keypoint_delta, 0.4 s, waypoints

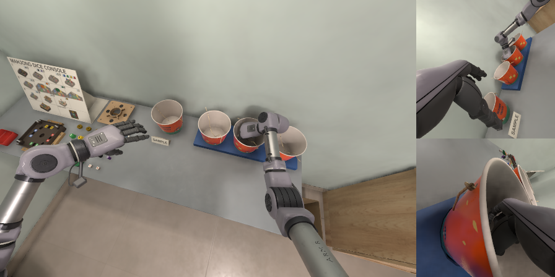R 202 753 406, 7 96 29, -100 7 0, 0, tips 15 40 108, 21 52 109, 5 44 67, -12 42 59, -27 39 54. L -269 500 245, 19 89 42, -82 38 -43, 96, tips 15 12 123, 26 -105 124, 5 -106 125, -16 -106 122, -39 -101 104. Base. Head 0 62. Camera 1596, 0 88 47, 100 0 0

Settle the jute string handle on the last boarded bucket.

R500500500505500500495500500t501493500i500509500m500499507r500499507l500498506 L500500500t500499500i500501500m500500500r500500500l500499500 B500500500
